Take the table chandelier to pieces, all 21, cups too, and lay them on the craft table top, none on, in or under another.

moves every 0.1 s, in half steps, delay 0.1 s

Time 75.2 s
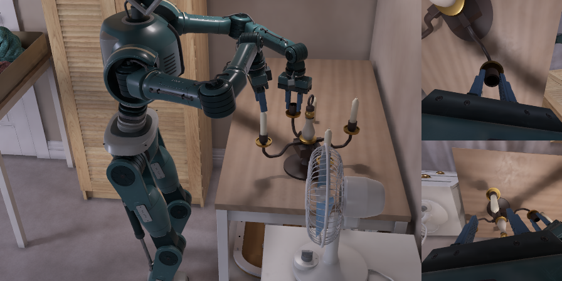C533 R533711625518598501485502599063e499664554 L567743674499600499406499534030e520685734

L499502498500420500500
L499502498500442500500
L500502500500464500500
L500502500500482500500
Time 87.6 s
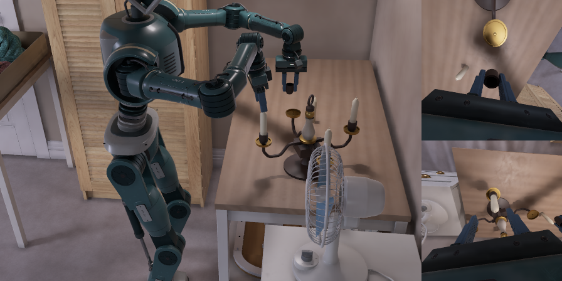C533 R533711625517598501485502599063e499664554 L565734700500600499401500513029e512681754

L497528596500534500500
L498534592500536500500
L496534592500536500500e461500548
L497536594500536500500e462498544
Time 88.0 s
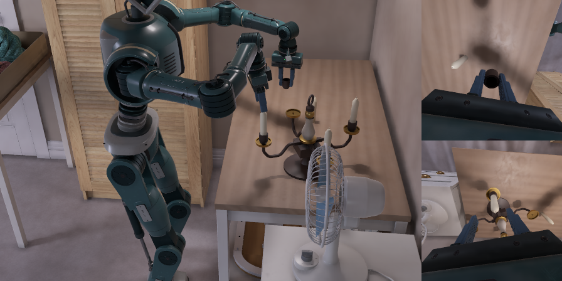C533 R533711625517598501485502599063e499664554 L565740717500600499406500535029e506683763

L499534594500536500500
L497536596500536500500
L497536594502536499500
L498534598502536499500
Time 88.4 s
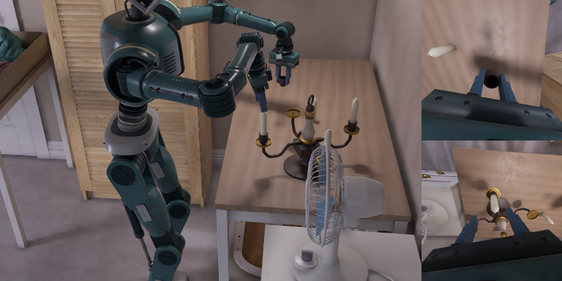C533 R533711625518598501485502599063e499664554 L564748737499600499419500558029e498683772

L498532598500538500500
L497530596500538500500
L496530592500536500500
L499530587500534500500
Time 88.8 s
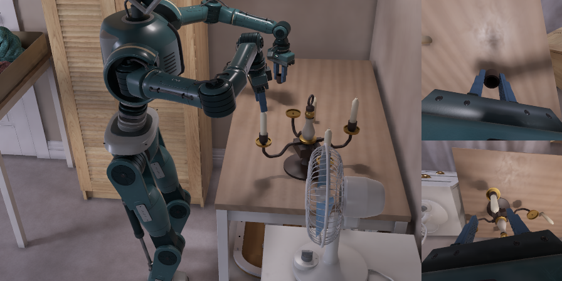C533 R533711625518598501485502599063e499664554 L563755760499600499440500580029e491685777

L500532585502534499500
L502534574502530499500
L499536558500522500500e505506496
L501538535500514500500
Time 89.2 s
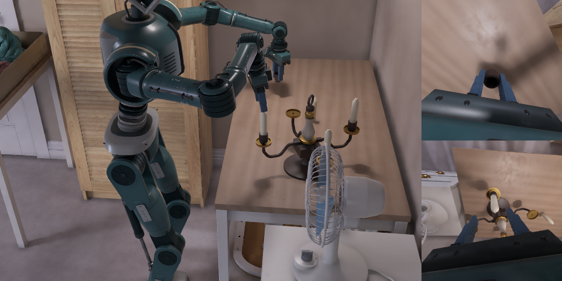C533 R533711626518598501485502599063e499664554 L563763776499600500458500591029e491687777

L501538520502508499500
L500536508
L499530504500502500500
L499524498
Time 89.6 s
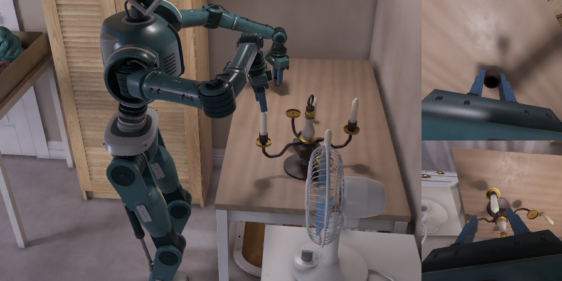C533 R533711625518598501485502599063e499664554 L563770779499600500462499592029e492689775

L499518498
hold
hold
hold
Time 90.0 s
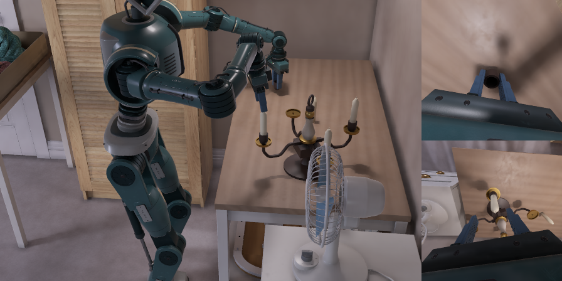C533 R533711625518598501485502599063e499664554 L563773778499600500462499593029e493691774

L500504500
L500510500
L500514500
L500514500
L498514501
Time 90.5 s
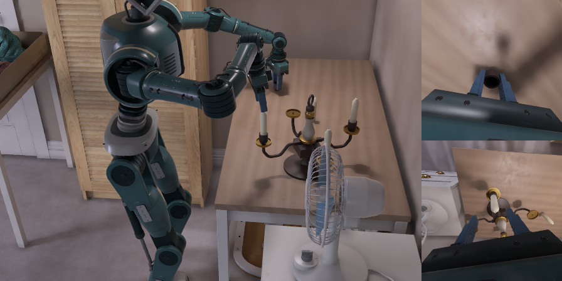C533 R533711625517598501485502599063e499664554 L563775778499600500462499592029e494693773

L498510501
hold
hold
L500500500
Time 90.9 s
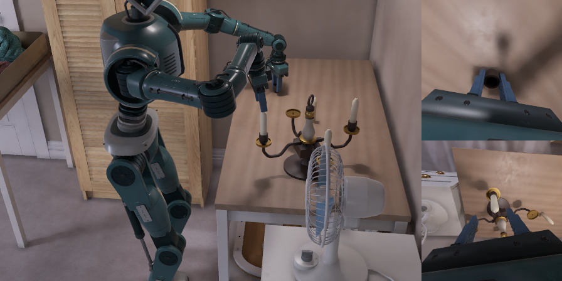C533 R533711625518598501485502599063e499664554 L563777778499600500462499593029e494693773

hold
L500500500500500500540
L500500500500500500540
L500500500500500500540
L500500500500500500533
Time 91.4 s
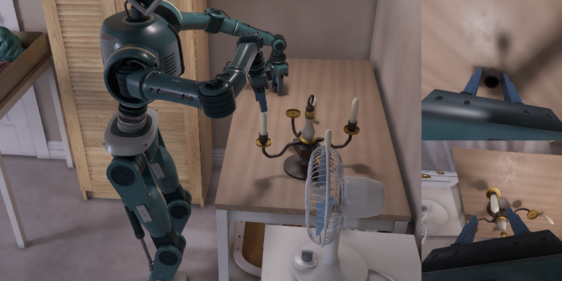C533 R533711625518598501485502599063e499664554 L563777778499600500462499593052e494693773

hold
hold
hold
hold
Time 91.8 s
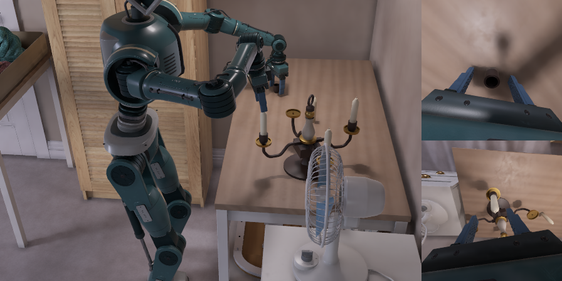C533 R533711625518598501485502599063e499664554 L563777778499600500462499593076e494693773

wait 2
L500490500
L498478501
L499464502
L498456501
L500448492
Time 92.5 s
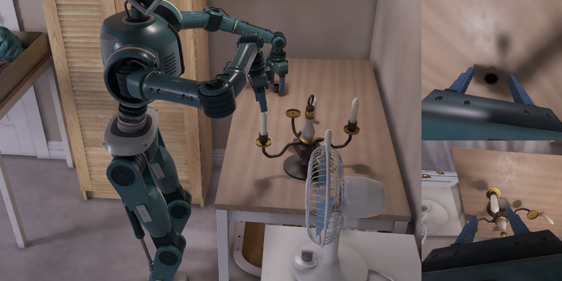C533 R533711625518598501485502599063e499664554 L563773779499600500462499593076e492691774

L501446481500504500500
L500450456500508500500
L499458434500512500500
L501464419500516500500e504482501
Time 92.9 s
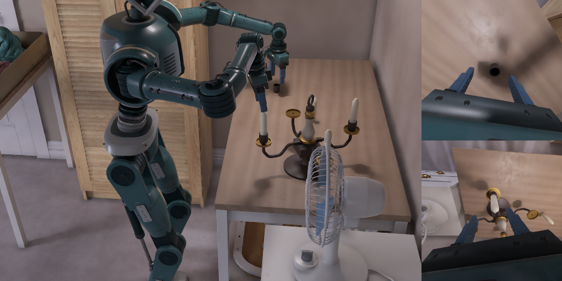C533 R533711625518598501485502599063e499664554 L563762774499600500465499594076e490687778

L500468411500518500500
L501470404498518501500
L501468404498518501500
L499468405500518500500
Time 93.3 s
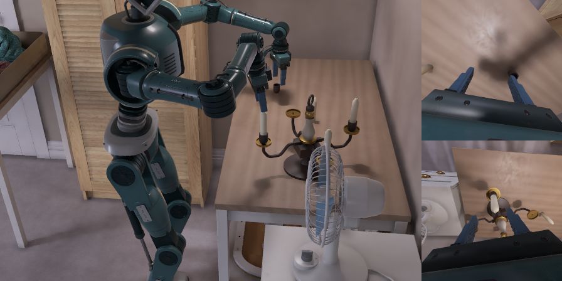C533 R533711625518598501485502599063e499664554 L563754753500600500478500598076e493684776

L496466402500518500500
L497466407501516502500e530490475
L502466408501516502500e535488470
L503468406498518501500
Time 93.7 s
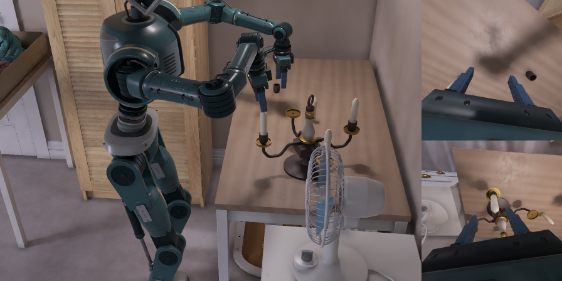C533 R533711625518598501485502599063e499664554 L562747733499600501491499600076e499682771

L500470402498518501500
L501470404500518500500
L503470404500518500500
L505470405500516500500
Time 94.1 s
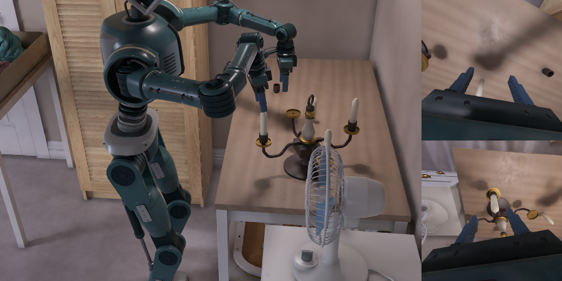C533 R533711625517598501485502599063e499664554 L562740712499600501504499600076e507682762

L505472405500514500500e539488444
L506484409500510500500e537490440
L510492408e535496432
L513500411e532502429
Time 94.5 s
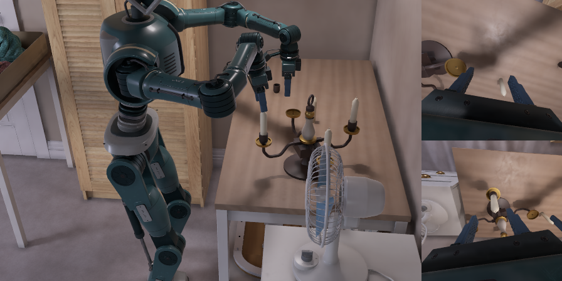C533 R533711625518598501485502599063e499664554 L564735692499600501513499599076e516681748

L515502419e527500431
L509512435
L506520453
L503532472
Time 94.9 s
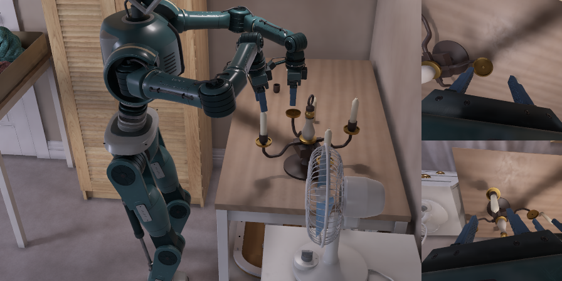C533 R533711625518598501485502599063e499664554 L566737676499600501513499599076e520682736

L500536485
L498536494
L500532500
L501524502
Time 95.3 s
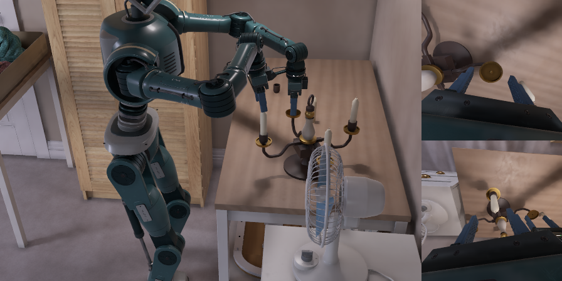C533 R533711625518598501485502599063e499664554 L566744674499600501513499599076e520685733

L500516500
hold
L500504500
hold
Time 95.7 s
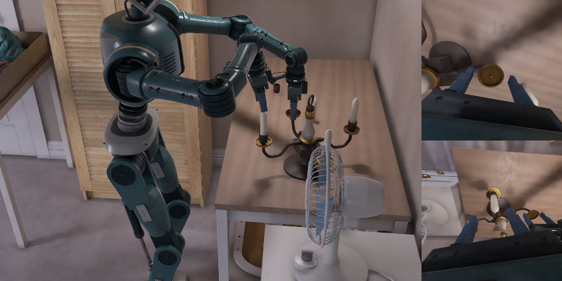C533 R533711625518598501485502599063e499664554 L566747674499600501513499599076e520686733

L500500500
L500500500
L500502500
L500506500
hold
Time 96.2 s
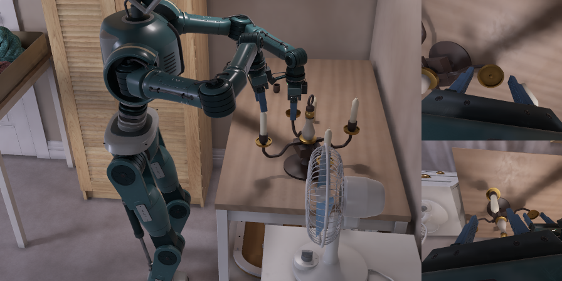C533 R533711625518598501485502599063e499664554 L566747674499600501513499599076e520687733

hold
hold
L499500498500502500497
hold
L500500500500500500497
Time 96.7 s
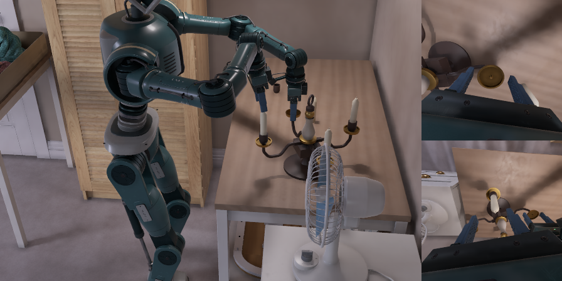C533 R533711625518598501485502599063e499664554 L566748674499600501513499599074e520687733

hold
L500500500500500500497
L500500500
L500500500500500500497
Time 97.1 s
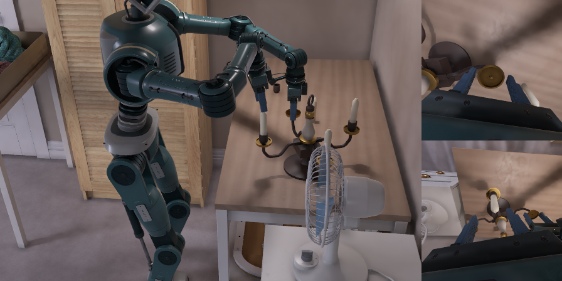C533 R533711625518598501485502599063e499664554 L566748673499600501514499599068e520687733

hold
L500500500500500500497
hold
L500500500500500500497
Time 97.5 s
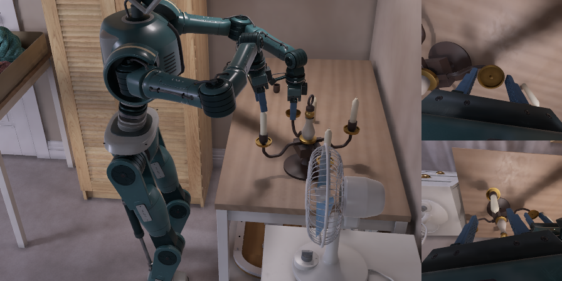C533 R533711625518598501485502599063e499664554 L566748673499600501514499599062e520687733

hold
L500500500500500500497
hold
L500500500500500500497
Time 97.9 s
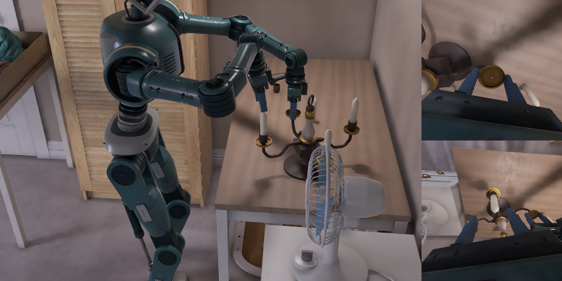C533 R533711625518598501485502599063e499664554 L566748673499600501514499599055e520687733

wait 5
L500492500
L500484500
L500478500
L500476500
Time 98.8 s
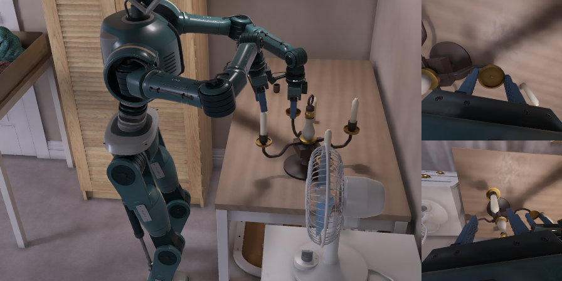C533 R533711625518598501485502599063e499664554 L566746673499600501514499599055e520686733

L500480500
L500484500
hold
hold
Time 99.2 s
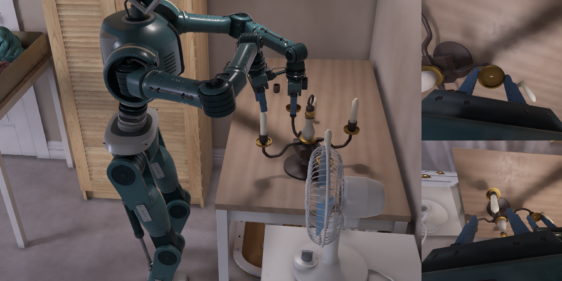C533 R533711625518598501485502599063e499664554 L566742673499600501514499599055e520684734

hold
L499500511500498500500
L496500522500496500500
L494500533500494500500e492494531
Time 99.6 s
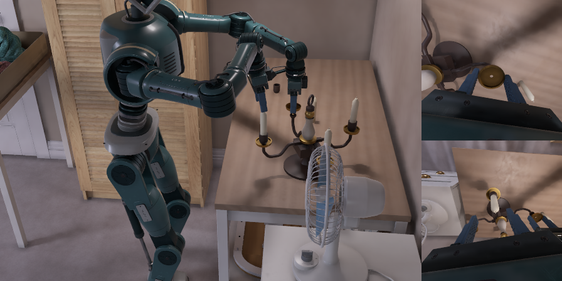C533 R533711625518598501485502599063e499664554 L566742676499600501512499599055e520684736

L492500539500492500500
L490498553500490500500
L486498564500488500500
L485498575500486500500
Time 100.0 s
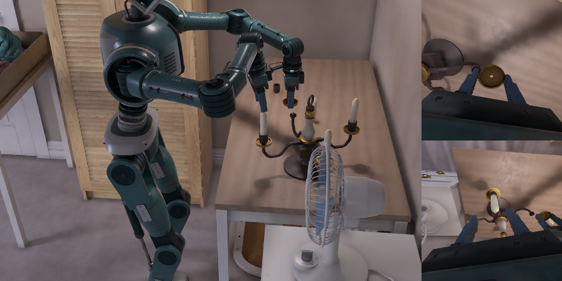C533 R533711625517598501485502599063e499664554 L564742686500600501505499600055e516684746

L483502581501486502500
L484506585501486502500
L485510589500486500500e460496565
L486516593500488500500e455494564
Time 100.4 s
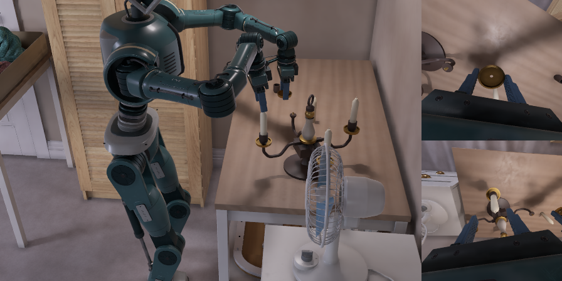C533 R533711625518598501485502599063e499664554 L561742702499600501496499600055e511684756

L485520595500490500500
L484522594501492502500
L484522594501492502500
L486522593500490500500
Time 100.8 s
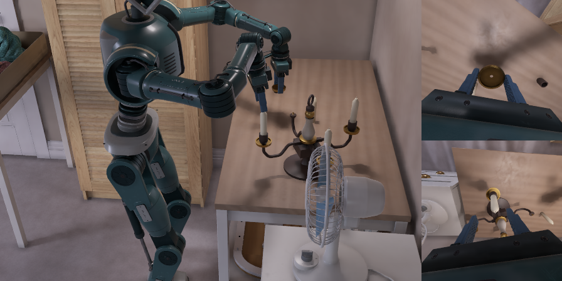C533 R533711625518598501485502599063e499664554 L557747725499600500488499599055e498684771

L485522595500490500500
L485522597500490500500
L487520595500490500500
L489520594502490499500
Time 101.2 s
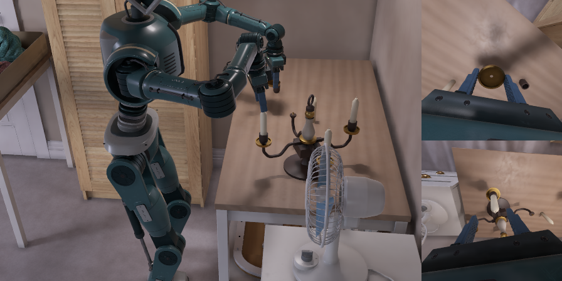C533 R533711625518598501485502599063e499664554 L554752745499600500480500598055e488683780

L489522596502490499500e465490524
L487524595500490500500e467490522
L485524595500490500500e467494517
L484524594500490500500
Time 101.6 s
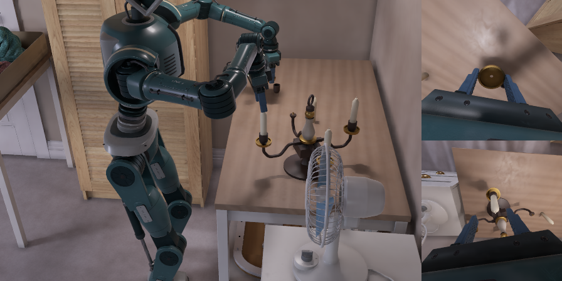C533 R533711625518598501485502599063e499664554 L551757766499600500473500596055e481682784

L487524595500490500500
L487524595502490499500
L486522591502492499500
L487520582500492500500
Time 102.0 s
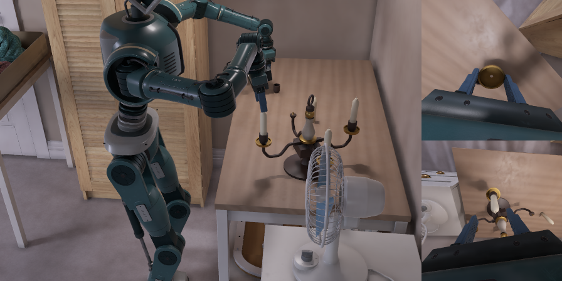C533 R533711625518598501485502599063e499664554 L548762785499600500467499594055e477682786

L489520574500492500500
L492522554
L494528537502496499500
L496532522
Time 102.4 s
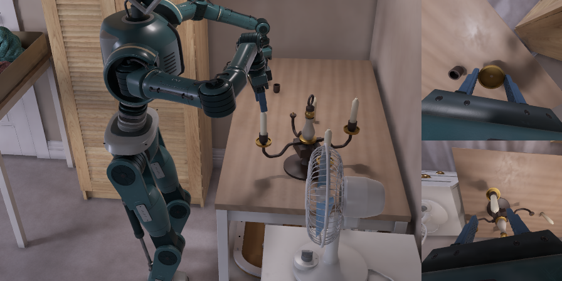C533 R533711625518598501485502599063e499664554 L547766797499600500463500593055e477684785

L497534513500498500500
L499534504
L501530502
L500522500
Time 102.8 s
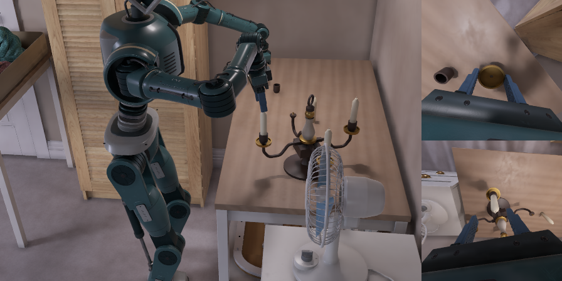C533 R533711625518598501485502599063e499664554 L546773800499600500462500592055e479687784

L500514500
hold
L500502500
hold
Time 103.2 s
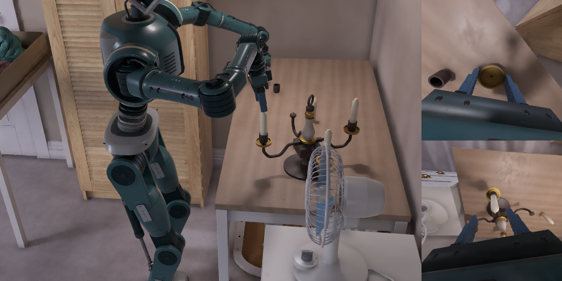C533 R533711625518598501485502599063e499664554 L546776800499600500462499592055e480689783

hold
L499504498
L501510498
L502514499
L502514499
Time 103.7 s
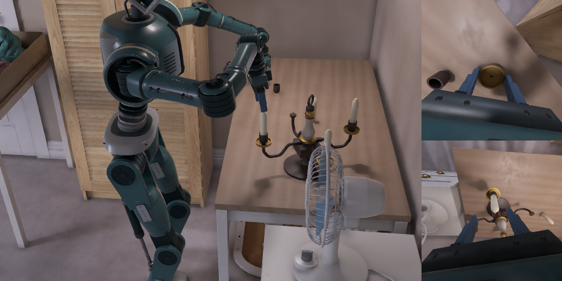C533 R533711625518598501485502599063e499664554 L546778799499600500462499592055e481690782

L500512500
L500510500
hold
L500502500
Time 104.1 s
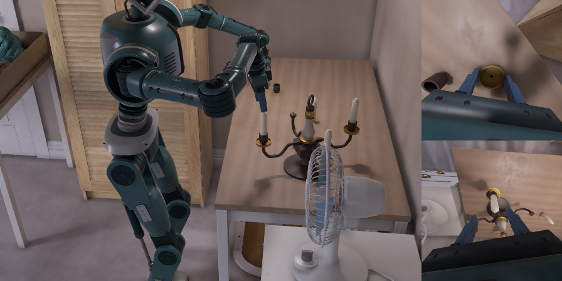C533 R533711625518598501485502599063e499664554 L546780799499600500462499592055e482691782

hold
hold
L500500500500500500517
hold
hold
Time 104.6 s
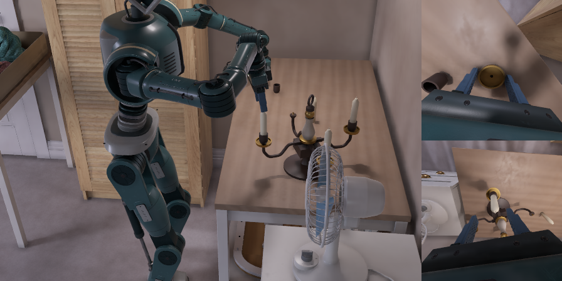C533 R533711625518598501485502599063e499664554 L546780799499600500462499592066e482691781

hold
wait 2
L500490500
L500478500
L500464500
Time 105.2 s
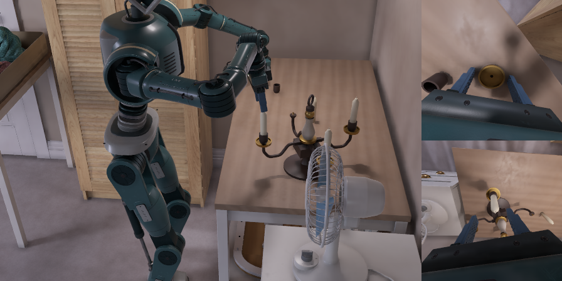C533 R533711625518598501485502599063e499664554 L546779799499600500462499593072e481691782

L499454498e488470516
L501444496500502500500
L500440492500504500500
L500442477499512498500
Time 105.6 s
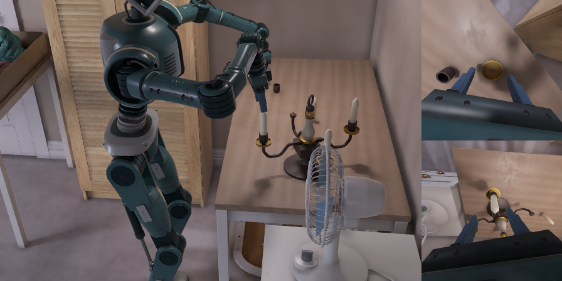C533 R533711625517598501485502599063e499664554 L546768799499600500463499593072e477684786

L502452460497520497500
L503462443496528495500
L503468435498534494500
L501468429498536494500
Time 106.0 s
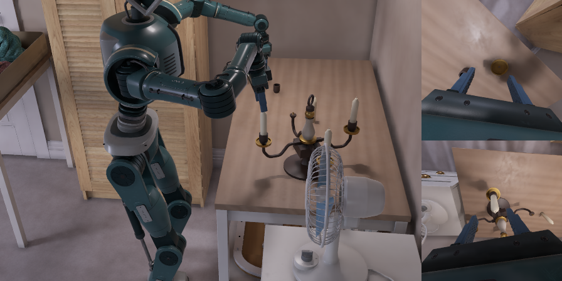C533 R533711625517598501485502599063e499664554 L547758789502600499479501598072e473680788

L503468427496536495500
L501470429496536495500
L501472427496534493500
L501470427496534493500
